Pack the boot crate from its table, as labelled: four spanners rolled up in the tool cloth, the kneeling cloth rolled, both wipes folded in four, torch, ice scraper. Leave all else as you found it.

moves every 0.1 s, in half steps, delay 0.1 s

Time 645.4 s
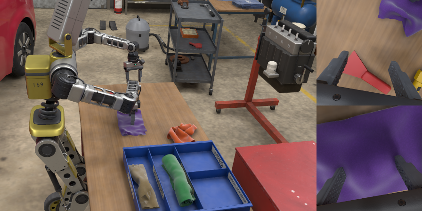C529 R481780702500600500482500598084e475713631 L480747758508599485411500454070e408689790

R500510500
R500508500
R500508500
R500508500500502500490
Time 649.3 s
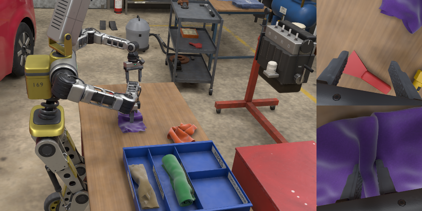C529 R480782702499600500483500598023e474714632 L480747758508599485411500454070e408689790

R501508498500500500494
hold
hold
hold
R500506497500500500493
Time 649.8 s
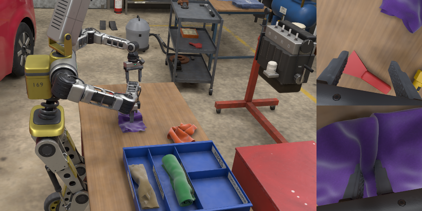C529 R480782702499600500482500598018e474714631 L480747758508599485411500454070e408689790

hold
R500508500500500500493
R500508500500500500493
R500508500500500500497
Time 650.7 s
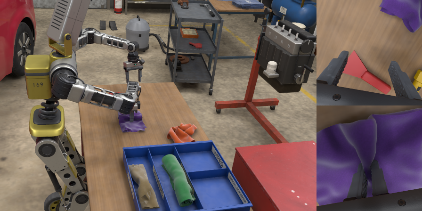C529 R480782702499600500483500599009e474714631 L480747758508599485411500454070e408689790

hold
R500508497
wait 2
R500486497
R501466498
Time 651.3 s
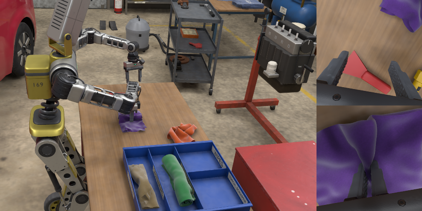C529 R480782702499600500483500599008e474714631 L480747758508599485411500454070e408689790

R503454500
R503454500498500499500
R502454501
R499454502
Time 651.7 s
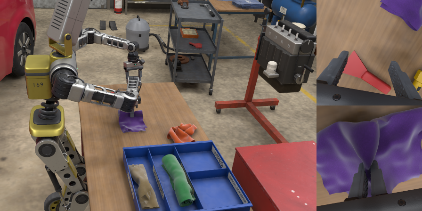C529 R481772702500600500483500599007e476711630 L480747758508599485411500454070e408689790

R499454502
R500454500500502500500
R502454497503504500500
R505454494506506502500
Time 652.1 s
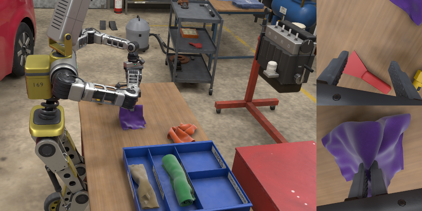C529 R481763702500600500484500599007e478706630 L480747758508599485411500454070e408689790

R506456492506508502500
R508456493507508500500
R508456493507508500500
R506454495506508502500
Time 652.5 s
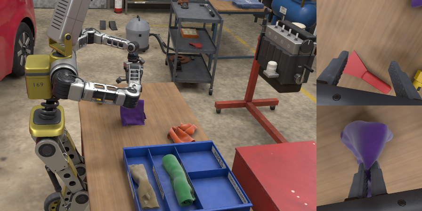C529 R482753701500600505489495599007e479703626 L480747758508599485411500454070e408689790

R506454495506508502500
R508456493507510500500
R511468488507514500500
R515480486506520499500e507486478
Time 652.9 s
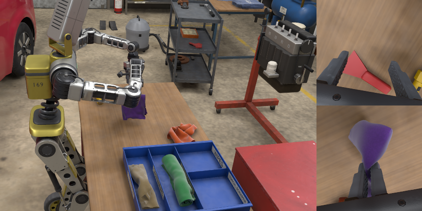C529 R484743699500599510497490599007e481700623 L480747758508599485411500454070e408689790

R516488485506524499500
R516488485504526498500
R516488485506526499500
R517488483506524499500
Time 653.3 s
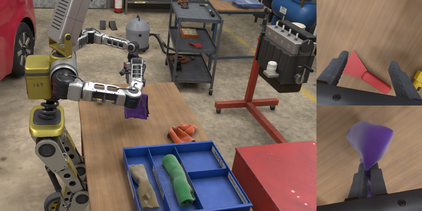C529 R487740696503599514514486598007e482698618 L480747758508599485411500454070e408689790

R519490481506524499500
R517488483504524498500
R517486483505524496500
R517486483507524498500
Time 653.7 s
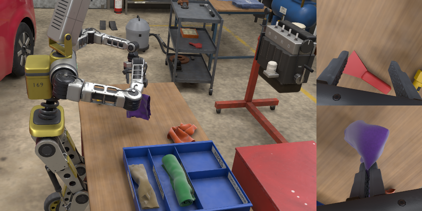C529 R491738692507598517531482593004e482698613 L480747758508599485411500454070e408689790

R517486483506526499500
R516488482506526499490
R517486483504526498500
R516486485504524498500
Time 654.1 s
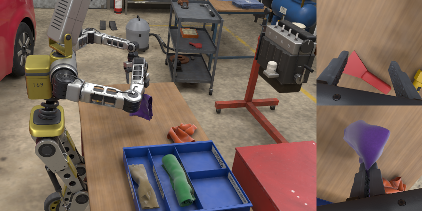C529 R494735688512597519548477585004e482697608 L480747758508599485411500454070e408689790

R517488483505524496500
R517490480505526496500
R517492480504526498500
R520494480502526497500
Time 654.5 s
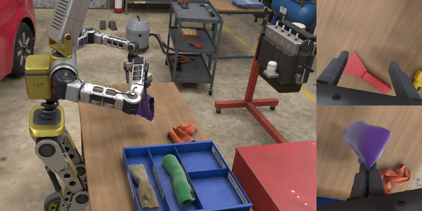C529 R498732684518596520562474574004e482697604 L480747758508599485411500454070e408689790

R520496480502524497500
R518496479502524497500
R518496476504526495500
R519496477504526495500
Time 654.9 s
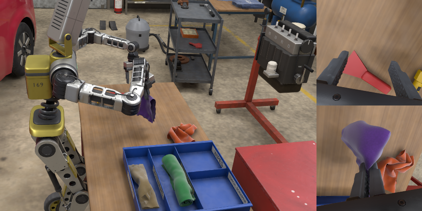C529 R502731680523596518574471561004e482697601 L480747758508599485411500454070e408689790

R519498477502526497500
R520498480502526497500
R517496480501526496500
R517494480501524496500
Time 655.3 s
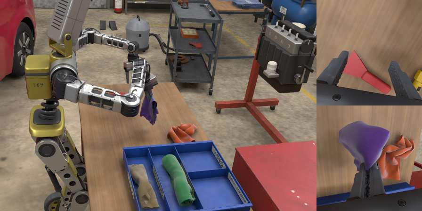C529 R506731675529594515583467545004e481697598 L480747758508599485411500454070e408689790

R517494480502524497500
R518494479504526495500
R517494477504526495500
R515496479502524497500
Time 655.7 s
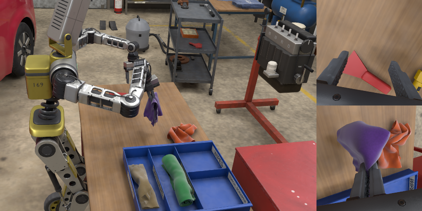C529 R509730670535593510589464529004e481696596 L480747758508599485411500454070e408689790

R512498487501516498500
hold
hold
hold
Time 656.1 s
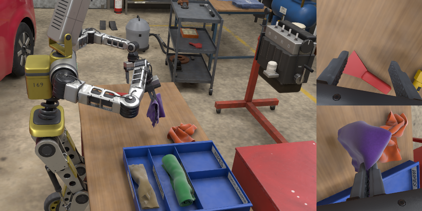C529 R511729668537593508591463520004e481696595 L480747758508599485411500454070e408689790

hold
R515496483501500498500
R530494465501500496500
R539492457502500494500
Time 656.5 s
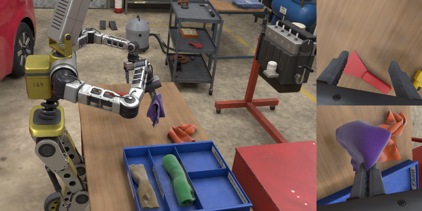C529 R513729666537592508590462520004e481696594 L480747759508599485411500454070e408689790

R539492457502500494500
R538494458502500494500
R536496457502500494500
R536494457502500494500e487494463
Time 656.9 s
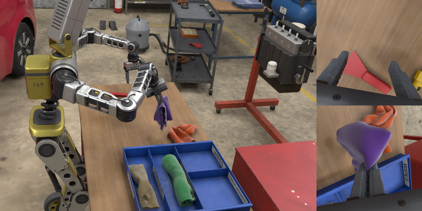C529 R521727657541591509588458520004e478696586 L480747758508599485411500454070e408689790

R538494458502500494500e488490466
R538494461502500494500
R538494461502500494500
R538492461502500494500
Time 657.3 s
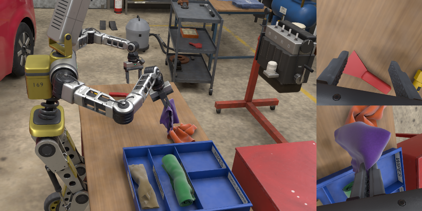C529 R529726648545589511587454520004e476694579 L480747758508599485411500454070e408689790

R538492458500500493500
R540492460
R542494464501502496500
R544496468502500494500
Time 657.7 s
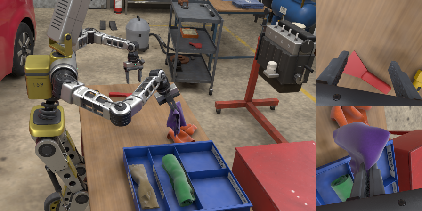C529 R537725639548587511585451520004e473694574 L480747758508599485411500454070e408689790

R545500469502500494500
R549500471502500494500
R550502472502500494500
R550502472500500493500
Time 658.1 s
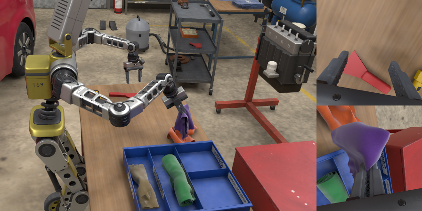C529 R547724632551585512583447519004e473694573 L480747758508599485411500454070e408689790

R549502471502502494500
R547500473502502494500
R546500472502500494500
R547500470500500493500
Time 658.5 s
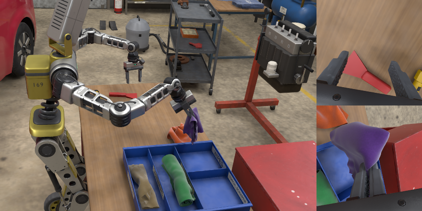C529 R557725626555583513581444519004e473695574 L480747758508599485411500454070e408689790

R547502470500500493500
R549500471502500494500
R549498471502500494500
R549500471502500494500
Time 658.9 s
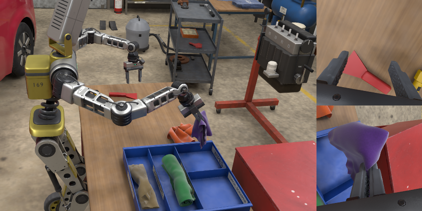C529 R568725619558581514578441518004e474695576 L480747758508599485411500454070e408689790

R548506476502500494500
R547516477502502494500
R543524482502502494500
R543530485501500496500
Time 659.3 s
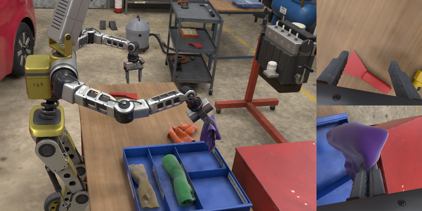C529 R578727614561578514576438517004e477695581 L480747758508599485411500454070e408689790

R541528485499500494500
R527518490
hold
hold
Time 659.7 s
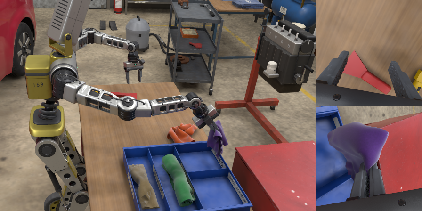C529 R584732612563577514575436518004e479696589 L480747758508599485411500454070e408689790

hold
hold
hold
hold
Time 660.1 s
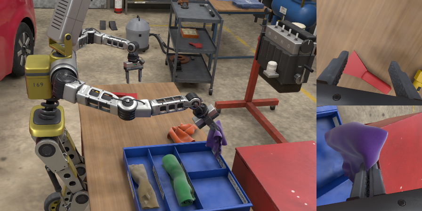C529 R584732612563577514575436517004e479696589 L480747758508599485411500454070e408689790

R502512501
R503524502501500498500
R506532502
R508532503
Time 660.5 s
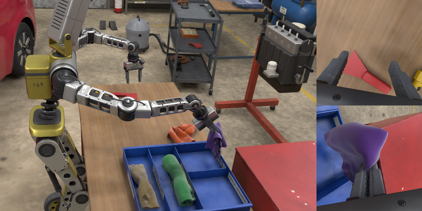C529 R585736612563576514574435517004e479697589 L480747758508599485411500454070e408689790

R508532503501500498500
R506530502
R504528501
R501528498
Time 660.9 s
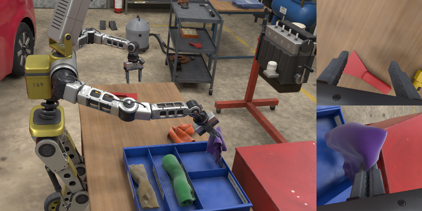C529 R586742612564576515574435517004e480699592 L480747758508599485411500454070e408689790

R497530498
R491530498500500503500
R487526498
R484526495499500504500
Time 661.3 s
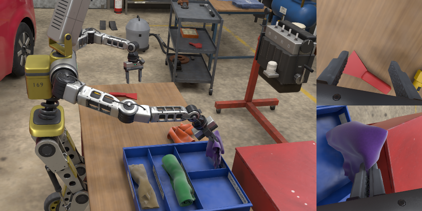C529 R585748612563577515575436517004e479702593 L480747758508599485411500454070e408689790

R480524493498500506500
R479522495498500506500
R476522495498500506500e493504475
R475524494500500507500
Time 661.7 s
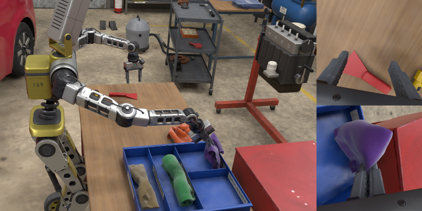C529 R581754611560579514577439518004e478705589 L480747758508599485411500454070e408689790

R476522495500500507500
R476524495498500509500
R476524495497500508500
R476524495497500508500
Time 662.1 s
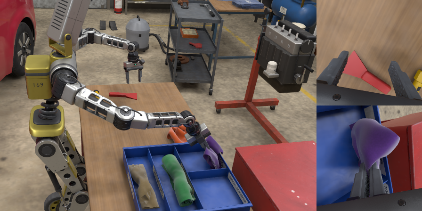C529 R576758610555583513581444518004e476706585 L480747758508599485411500454070e408689790

R475522497498500509500
R475522497498500509500
R475524494498500509500
R478524493497500510500
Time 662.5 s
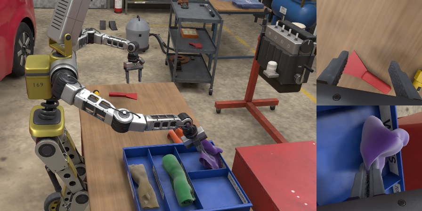C529 R570763609550586512584449519004e474707582 L480747758508599485411500454070e408689790

R478522493497500510500
R476522495497500510500
R476524495497500510500
R478524493497500510500
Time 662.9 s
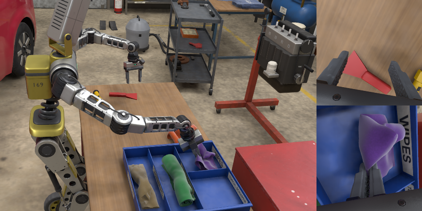C529 R565768608543590510587455520004e473709581 L480747758508599485411500454070e408689790

R478526493497500510500
R478524493497500510500
R478524493497502510500
R479524495497502510500
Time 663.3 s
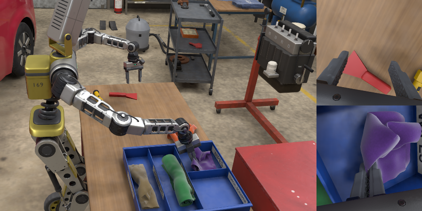C529 R561773607537593509590462521004e473710581 L480747758508599485411500454070e408689790

R487516498500500507500
hold
hold
R498500499
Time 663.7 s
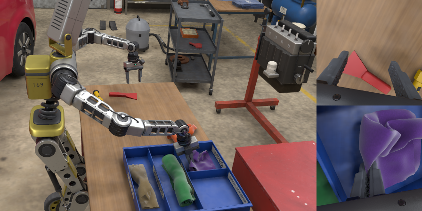C529 R558776606533594508592466521004e472711581 L480747758508599485411500454070e408689790

R497500498
R494500495499500502500
R492500494
R489502495499500502500
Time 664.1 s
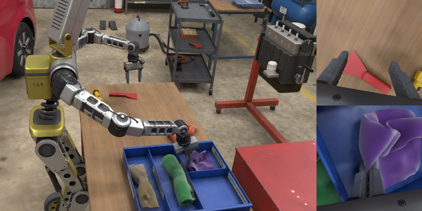C529 R557776605533594508592467521004e472711580 L480747758508599485411500454070e408689790

R489502495
R490502493499500502500
hold
hold
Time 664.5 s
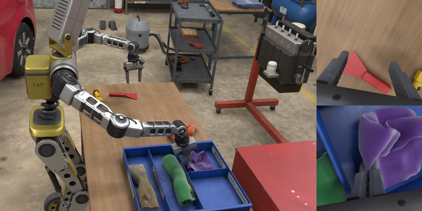C529 R555776604532594507592467521004e471711578 L480747758508599485411500454070e408689790

hold
R498500499500500500514
R497498498502500501528
R497496498
R497496498500500500511
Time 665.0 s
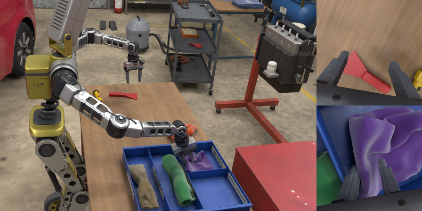C529 R555776604532595508592467521032e470711577 L480747758508599485411500454070e408689790

R497494498
R497492498499500502503
R495480496
R494466495500502503504
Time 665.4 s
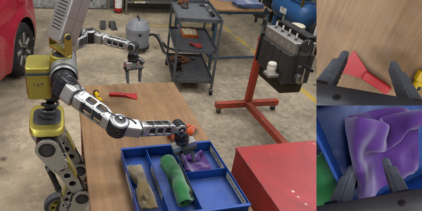C529 R554775604531595507592468521045e470711576 L480747758508599485411500454070e408689790

R494458495
R495456494499500502504
R499458492
R503462490500500500504
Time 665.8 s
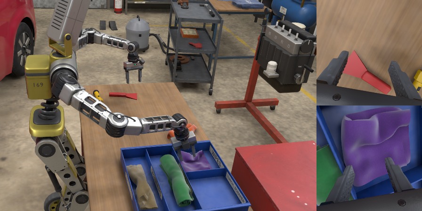C529 R553766602530595507593469521053e470707573 L480747758508599485411500454070e408689790

R506464485
R507466483500500500505
R507466483e505478496
R507466483499500502514
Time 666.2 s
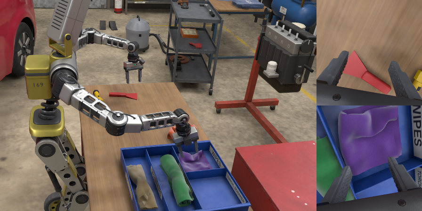C529 R554758599530595507593469521062e470704572 L480747758508599485411500454070e408689790

R511468478500500503500
R517472477500500503514
R519472474499500504500
R518474476
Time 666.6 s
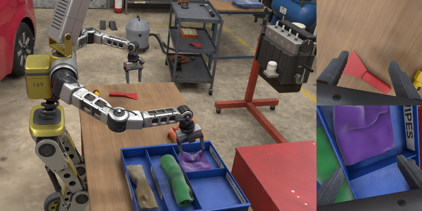C529 R557752595528596507593471521090e471700572 L480747758508599485411500454070e408689790

R510482483499500502500
R504494495499500502500
hold
hold
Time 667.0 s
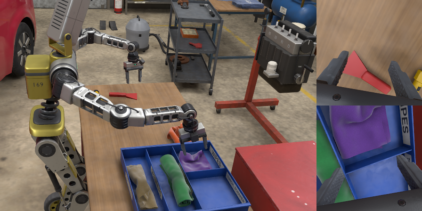C529 R559749592526596507594473521090e473698575 L480747758508599485411500454070e408689790

hold
hold
R500502497
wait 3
R494496532500500500507
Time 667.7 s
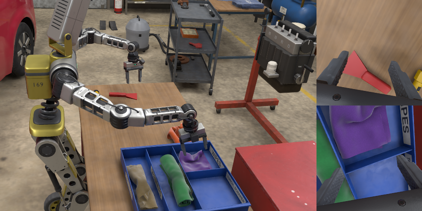C529 R559749592526596506594473521090e473698575 L480747758508599485411500454070e408689790

R489492566501500498514
R486492584
R486492584500500497506
R485494581
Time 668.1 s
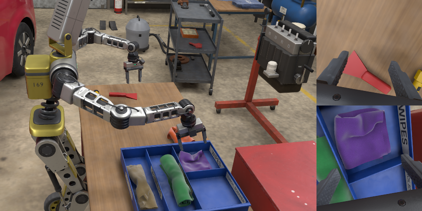C529 R557748603527596507594472521104e474699576 L480747758508599485411500454070e408689790

R486496579
R486500577501500498500e512498524
R486504579
R485506581
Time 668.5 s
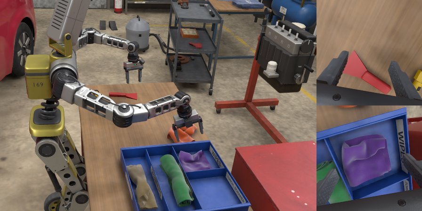C529 R554747620529596506593471521110e476699581 L480747758508599485411500454070e408689790

R485508581501498498500
R485508578
R482508571
R488504546
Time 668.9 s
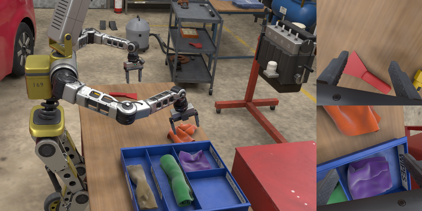C529 R552748637530595507593469521110e478701589 L480747758508599485411500454070e408689790

hold
hold
hold
R492528507498500506483
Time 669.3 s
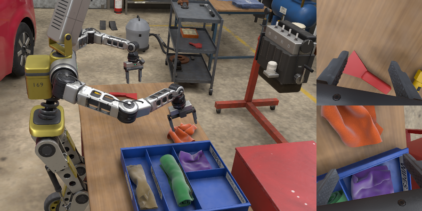C529 R550749643530595507593469521110e479701592 L480747758508599485411500454070e408689790

R485556514498500513465
R481570519495500516500
R483568520495502516483
R481566519495500516500
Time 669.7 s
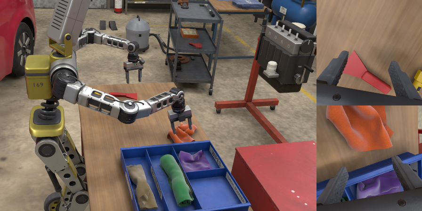C529 R548758645522597505595477522075e480704596 L480747758508599485411500454070e408689790

R482560514497500515500
R488538509498500509500
hold
hold
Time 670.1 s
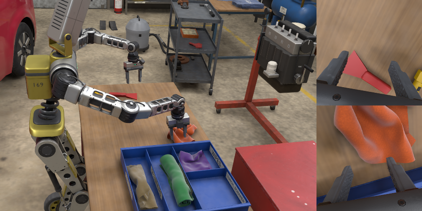C529 R544770648512599503597487522058e479709604 L480747758508599485411500454070e408689790

hold
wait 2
R502498501
hold
hold
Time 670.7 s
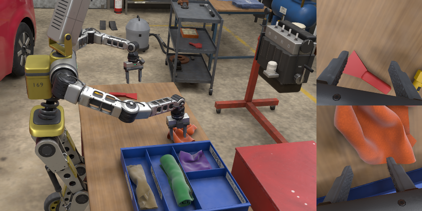C529 R545770648512599503597487522058e479709605 L480747758508599485411500454070e408689790

hold
R501512498499500502503
R501524498498500503495
R501530498499500504500
R502528497499500504496
